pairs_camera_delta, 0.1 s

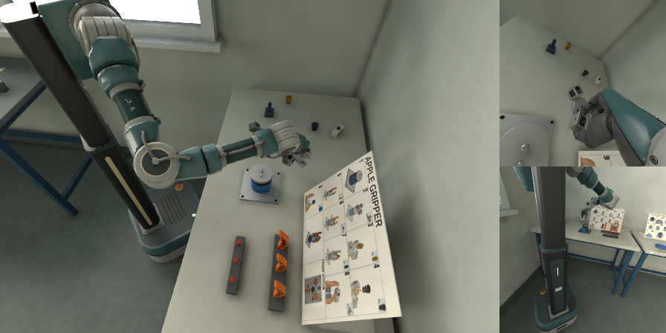R 132 -32 931, 1 62 79, 52 -68 52, 13, tips 15 28 124, 15 66 126, 6 45 62, -10 42 56, -22 41 51. Base. Camera 1653, -1 -61 -79

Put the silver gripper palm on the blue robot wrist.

position x=-20 y=+11 z=-17 rotation rx=+0.3 ry=-8.9 rz=-10.8 grip=-13 thumb thumb_x=+2 thumb_y=+17 thumb_z=-5 index index_x=+2 index_y=-18 index_z=-6 middle middle_x=+0 middle_y=+0 middle_z=+0 ring ring_x=+0 ring_y=+0 ring_z=+0 little little_x=+1 little_y=-1 little_z=+1 | base forward=+0 left=+0 turn_left=+0.0
